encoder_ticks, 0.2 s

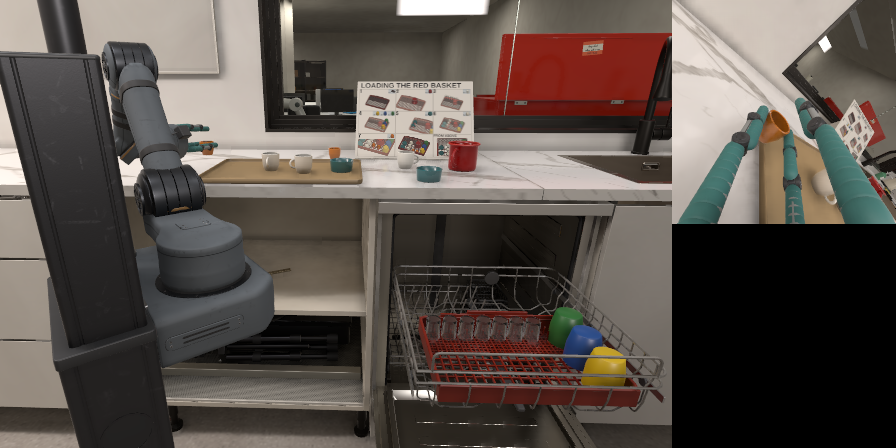R joints -91 -1 30 117 -140 82 -142, 294 654 795, 82 56 -7, 6 3 100, 48. Torso joints 590. Base. Camera -113 -624 958, 55 77 -33, 81 -58 0
1018,2039,2389,3381,452,2982,429,48,590,0,0,2048

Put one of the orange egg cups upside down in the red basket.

1020,2037,2384,3384,455,2976,443,9,590,0,0,2048
